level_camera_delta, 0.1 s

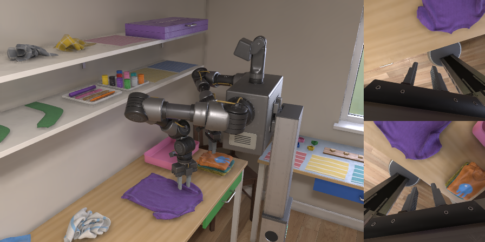R 187 874 1687, 1 100 0, -33 0 94, 34. L 24 874 1321, 0 100 0, 87 0 49, 34. Base. Camera 1152, 1 38 92, 100 -2 0

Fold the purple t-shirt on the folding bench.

R503499498500500500500 L503499498500500500500 B506500499
